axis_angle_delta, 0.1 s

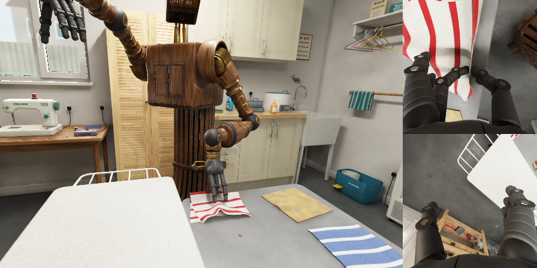R 676 14 1334, 0 0 -100, 0 100 0, 126, tips 0 -75 145, 23 74 147, 0 74 147, -23 74 147. L 311 355 767, 15 15 -98, -72 -66 -21, 0, tips 0 9 142, 23 -78 145, 0 -7 145, -23 -78 145. Camera 1038 668 1220, -86 -45 -24, -47 88 3

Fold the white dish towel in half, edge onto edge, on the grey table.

right position: 0.0 0.0 0.0
left position: 0.0 0.0 0.0; thumb: 0.0 -2.6 -1.7; index: 0.0 0.0 0.0; middle: 0.0 3.9 -2.9; ring: 0.0 0.0 0.0
